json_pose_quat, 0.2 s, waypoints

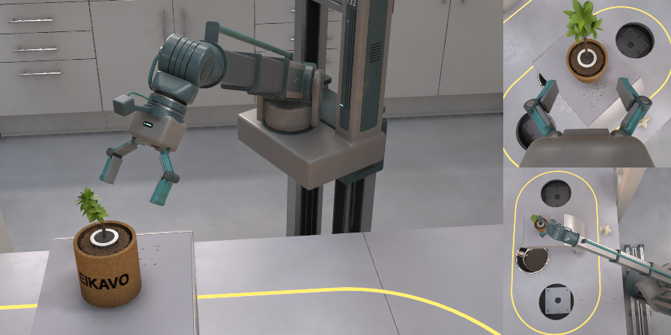R 841 615 560, 62 22 -75, 33 -95 0, 96. Base. Camera 1246 1538 1227, -48 -70 -53, -82 57 -1
{"arm": {"position": [0.841, 0.615, 0.560], "rotation": [0.058, -0.923, -0.155, -0.347], "gripper": 0.096}, "base": [0.000, 0.000, 0.000]}

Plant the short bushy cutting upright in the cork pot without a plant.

{"arm": {"position": [0.805, 0.602, 0.582], "rotation": [0.059, -0.923, -0.155, -0.346]}}
